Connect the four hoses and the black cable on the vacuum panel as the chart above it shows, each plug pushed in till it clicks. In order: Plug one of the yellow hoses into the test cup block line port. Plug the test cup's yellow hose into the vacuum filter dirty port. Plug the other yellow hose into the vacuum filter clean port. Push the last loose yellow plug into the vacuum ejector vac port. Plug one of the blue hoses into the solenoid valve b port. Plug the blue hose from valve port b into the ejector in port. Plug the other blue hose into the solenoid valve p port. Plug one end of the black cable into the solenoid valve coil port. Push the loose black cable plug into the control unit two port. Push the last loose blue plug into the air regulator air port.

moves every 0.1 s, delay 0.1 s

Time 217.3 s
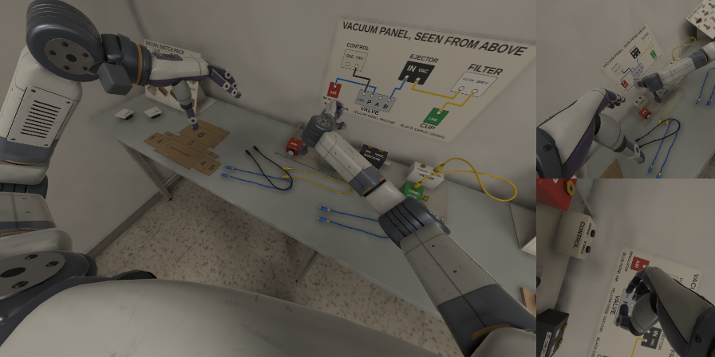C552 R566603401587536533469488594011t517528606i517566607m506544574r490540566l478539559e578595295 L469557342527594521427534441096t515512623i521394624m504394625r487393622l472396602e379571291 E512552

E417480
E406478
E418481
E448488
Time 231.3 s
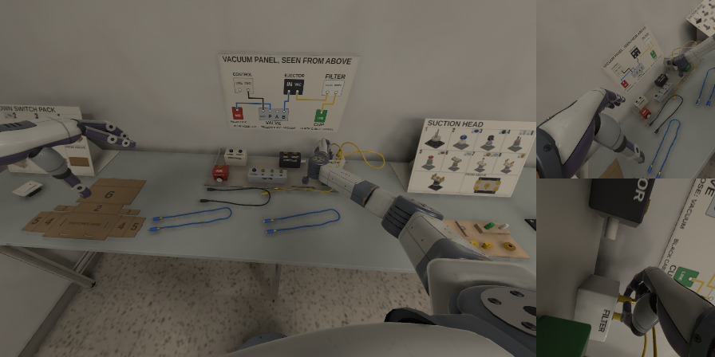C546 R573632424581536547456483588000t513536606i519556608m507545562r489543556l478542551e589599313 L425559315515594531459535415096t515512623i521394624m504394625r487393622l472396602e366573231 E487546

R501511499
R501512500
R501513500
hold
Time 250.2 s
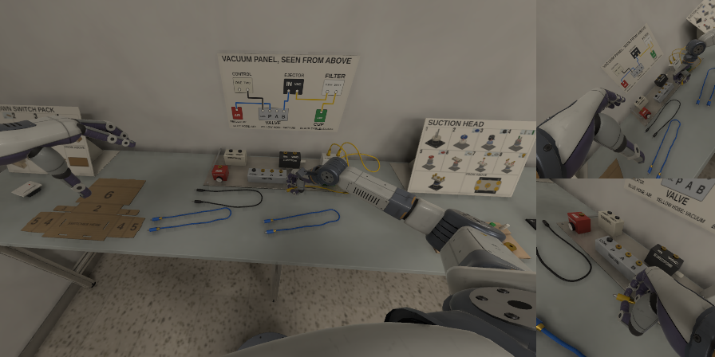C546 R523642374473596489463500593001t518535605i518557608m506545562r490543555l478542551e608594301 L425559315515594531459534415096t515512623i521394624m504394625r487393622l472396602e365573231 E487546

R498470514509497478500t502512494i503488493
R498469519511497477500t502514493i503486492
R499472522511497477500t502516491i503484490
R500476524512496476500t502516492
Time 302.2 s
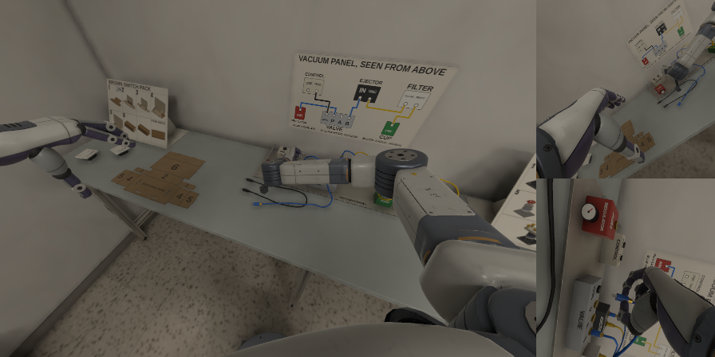C546 R540626392585544530470493595001t518535606i525555608m507546561r490544555l478542550e578574327 L425559315515594531459535415096t515512623i521394624m504394625r487393622l472396602e365573230 E487546

R524516506r500499501l500500501e509505495
R510510503
hold
hold
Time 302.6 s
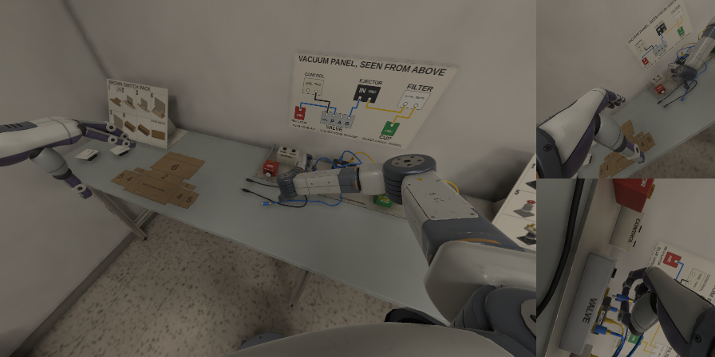C546 R552632395589532534467492594000t517535606i523555608m507545562r490543556l478542551e583577325 L425559315515594531459534415096t515512623i521394624m504394625r487393622l472396602e365573230 E487546

Rt504512493i498489493
hold
R500500500502500501500
R500502500507500503500t502512494i502490495
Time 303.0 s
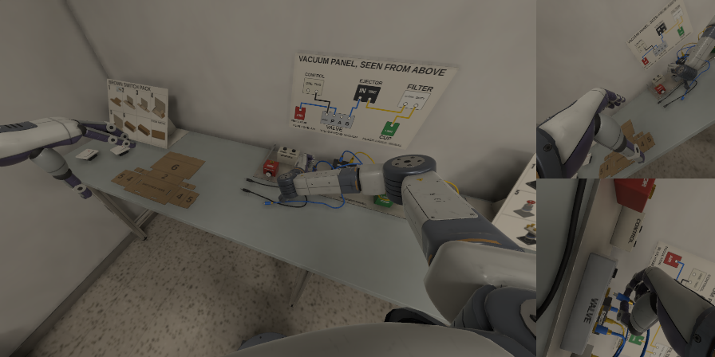C546 R552632395588532534467492594001t520535606i519556608m507545562r490543556l478542551e583577325 L425559315515594531459534415096t515512623i521394624m504394625r487393622l472396602e365573230 E487546

R500504500509499503500
R500505500
R500506500500500500500
R500506500497500499500
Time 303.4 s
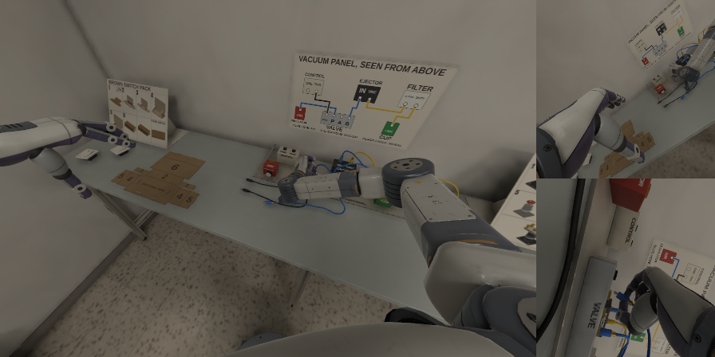C546 R552633396587532537466483593001t521535606i518556608m507545562r490543556l478542551e583579325 L425559315515594531459534415096t515512623i521394624m504394625r487393622l472396602e365573230 E487546

R500506500495500498500
R500507500495500498500t501514493i503487492
R500507501496500499500t501516491i504485489
R500507501t501518490i504482488
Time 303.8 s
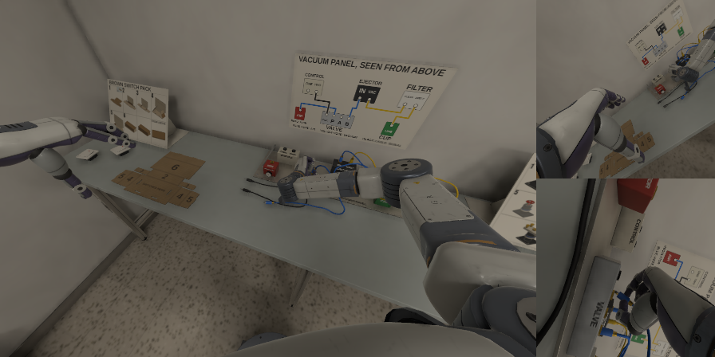C546 R552635396588532536467488593001t520535606i518557609m507545562r490543556l478542551e582579325 L425559315515594531459535416096t515512623i521394624m504394625r487393622l472396602e366573231 E487546

R500507500t502520488i505480486
Rt502522486i505479484
Rt503523485i506478482
Rt502523485
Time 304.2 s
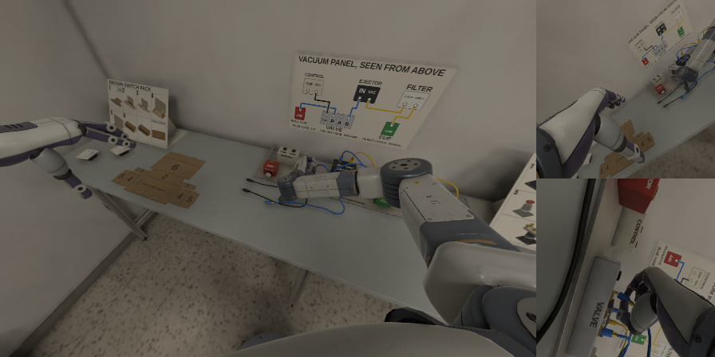C546 R552635396588532535467488594000t520536605i518557608m507545562r490543556l478542551e582579325 L425559315515594531459535415096t515512623i521394624m504394625r487393622l472396602e366573231 E487546

hold
R500503500
R500499500
R500496500
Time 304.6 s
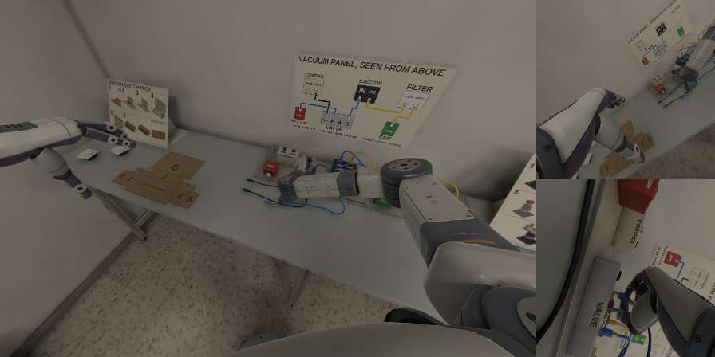C546 R552634396588532535467489594000t520536605i518557608m507545562r490543556l478542551e583579325 L425559315515594531459535415096t515512623i521394624m504394625r487393622l472396602e365573231 E487546

R500493499
R500492499503500501500t502519489i505481486
R500494499506501502500t501515492i504484489m500501499r499501498l500500499
Rt500510495i503488493
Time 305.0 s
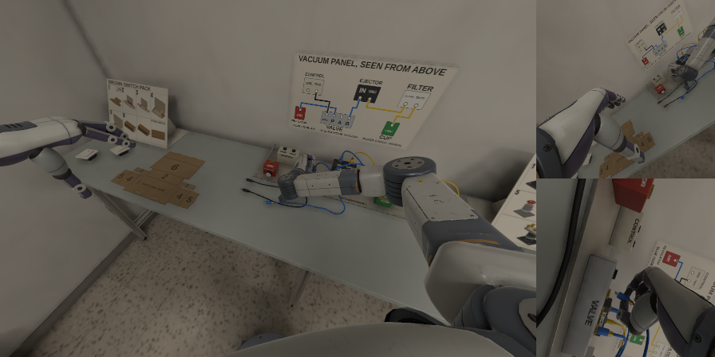C546 R552632396588532536467487593000t520536606i518556608m507545562r490543556l478542551e584578325 L425559315515594531459535415096t515512623i521394624m504394625r487393622l472396602e365573230 E487546

R500500500r500500499
Rr500500501
hold
Rm500499501l501500501
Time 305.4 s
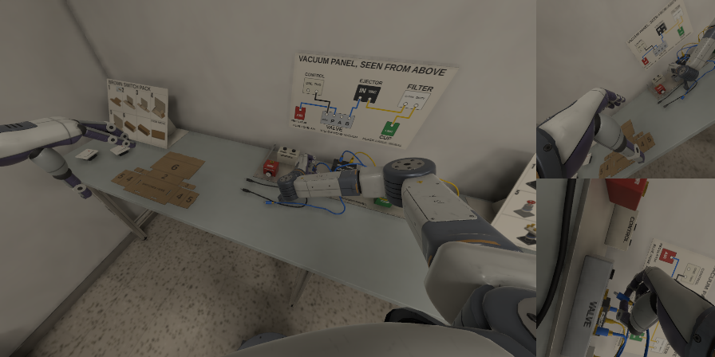C546 R552632395588532536467484593001t520535606i518556608m507546561r490543555l477542550e583578324 L425559315515594531459534415096t515512623i521394624m504394625r487393622l472396602e365573230 E487546

Rt499510495i502489493
Rt499509496
Ri502490494
hold
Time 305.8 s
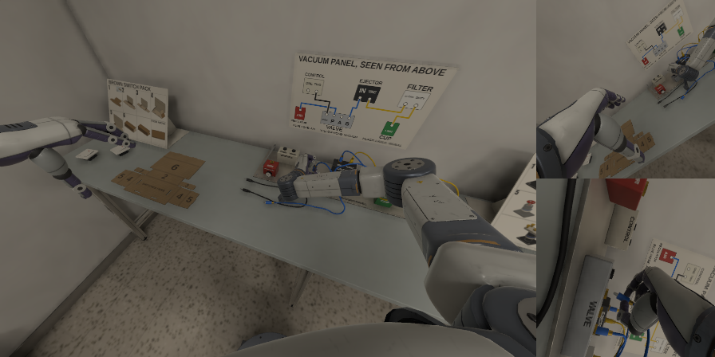C546 R552632395588532536467484593001t518535606i518556608m507545562r490544556l478542550e583578325 L425559315515594531459534415096t515512623i521394624m504394625r487393622l472396602e365573230 E487546

Rt501509496i502491494
hold
Rt501508496
hold
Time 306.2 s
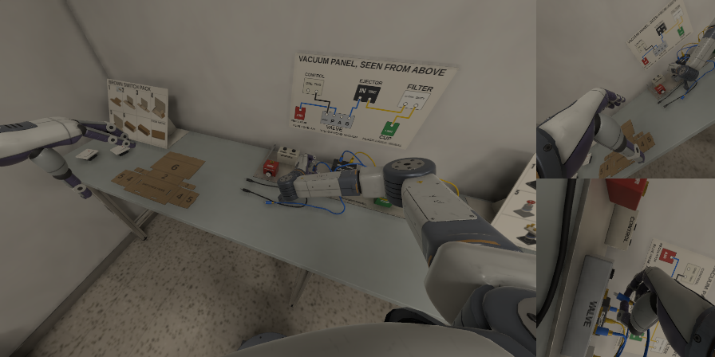C546 R552632395588532536467484593001t519535606i518556608m507545562r490544556l478542550e583578325 L425559315515594531459534415096t515512623i521394624m504394625r487393622l472396602e365573230 E487546

hold
R500501500495500500500
R500501500489499500500e503491502
R500501500486499500500
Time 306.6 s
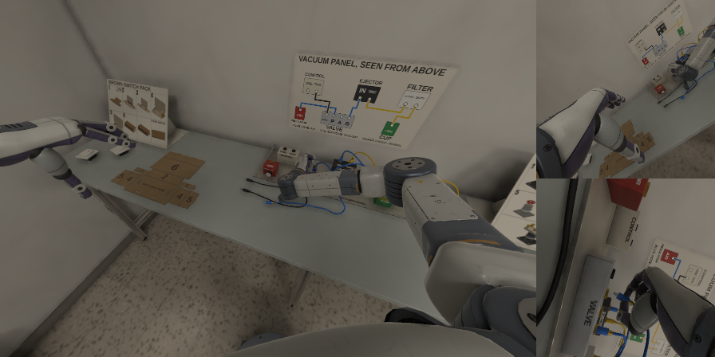C546 R552632395588534535467489594001t519535606i519556608m507545562r490544556l478542550e584578325 L425559315515594531459534415096t515512623i521394624m504394625r487393622l472396602e365573230 E487546

R500502500487500501500
R500505500492500501500
R500507500
R500508500498500500500
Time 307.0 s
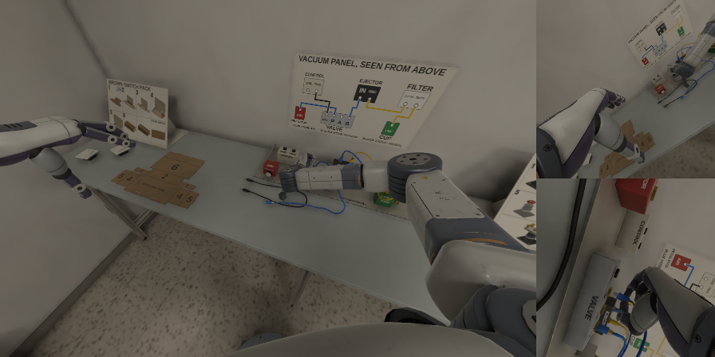C546 R552634395587539530467502594001t519535606i519556608m507545562r490544556l478542550e584576325 L425559315515594531459534415096t515512623i521394624m504394625r487393622l472396602e365573230 E487546

R500507501498500501500
R500506501498500501500
R500507500t500510496i502489494
R500506500498500500500t501512494i503488492
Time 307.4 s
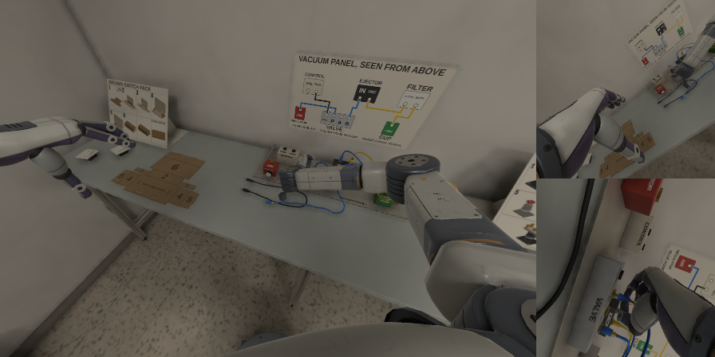C546 R552635396587540529467504594001t518535606i518556608m507545562r490544556l478542550e584576326 L425559315515594531459535415096t515512623i521394624m504394625r487393622l472396602e365573231 E487546

Rt502514493i503486491
Rt503515492i504485490
Rt503517491i504483488
hold
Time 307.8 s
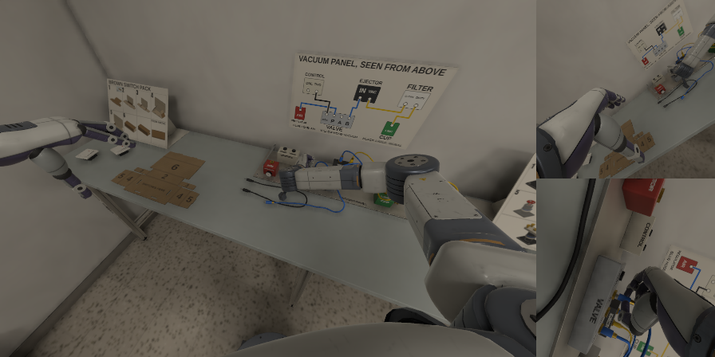C546 R552636396587540528467505594000t517535606i518556608m507545562r490544556l478542550e584576325 L425559315515594531459535415096t515512623i521394624m504394625r487393622l472396602e365573230 E487546

R501506499502500500500t504522487i505479484
R501508498505500501500t504523486i505478483
R500510497506499501500t505523485i506477482
R500511497
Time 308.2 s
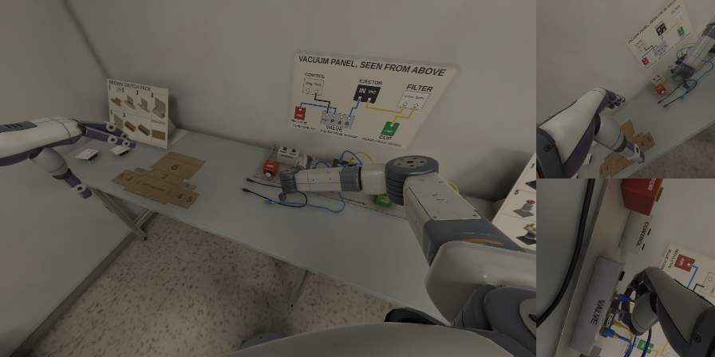C546 R552636396587540530467500594000t516536606i518557608m507545562r490544556l478542550e584577325 L425559315515594531459535415096t515512623i521394624m504394625r487393622l472396602e366573231 E487546

R500512498
hold
R500511499
R500508499
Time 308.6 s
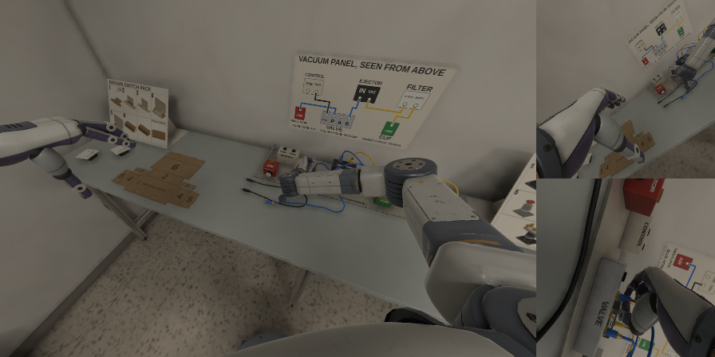C546 R552637396586539532467497594000t516536605i518557608m507545562r490544556l478542550e584578325 L425559315515594531459535415096t515512623i521394624m504394625r487393622l472396602e366573231 E487546

R501509499
R501510499
hold
R501511499
hold
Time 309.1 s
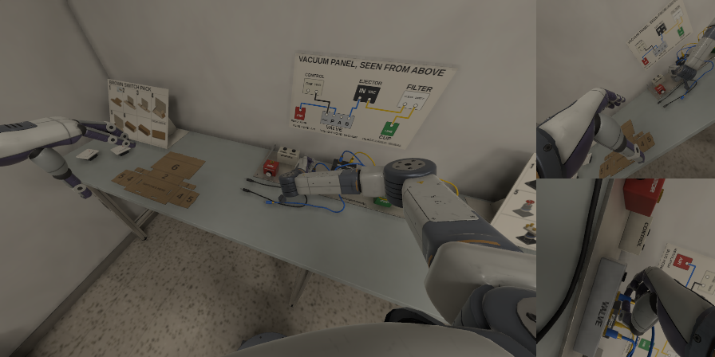C546 R552637396586539532467497594000t516536605i518557608m507545562r490544556l478542550e584579325 L425559315515594531459535416096t515512623i521394624m504394625r487393622l472396602e366573231 E487546

hold
R501499501t503512493i503487492
R501497500t501500500i500499500
Rt499498500i500502500
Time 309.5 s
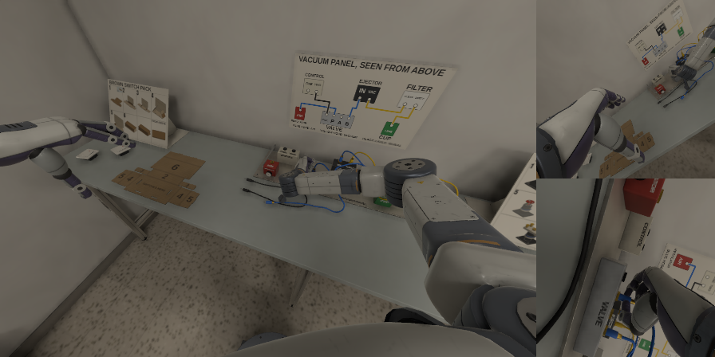C546 R552637396586540532466498594000t516536606i518557608m507545562r490544556l478542550e584578325 L425559315515594531459535416096t515512623i521394624m504394625r487393622l472396602e366573231 E487546

R501498499t499496500i500504500
Rt499492501i499509499m500499503r500499502l500499501
R498499499t500492502i499509499m500499506r500498505l501497503
R492500498t501497500i499506499r500499503l500498504
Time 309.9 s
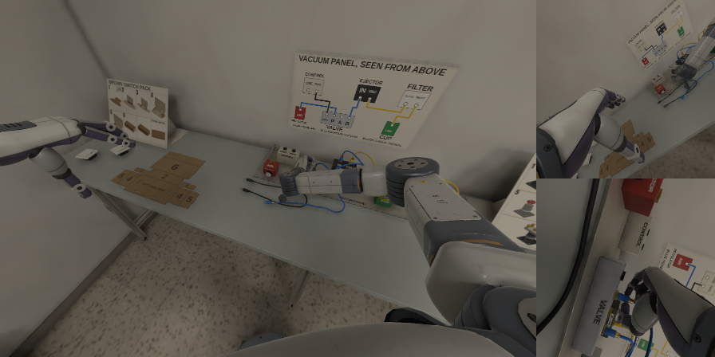C546 R552636395586539532466498594007t516531606i518562608m507545563r490543556l478542551e584578325 L425559315515594531459535415096t515512623i521394624m504394625r487393622l472396602e365573231 E487546

R485498495i500501500m499500506r500498505l501499506
R475493491i500499500m499500506r500500504
R467488489500501501500l501500504
R465483490498504508500i500499500m500500503r500500502l500500502e481496507
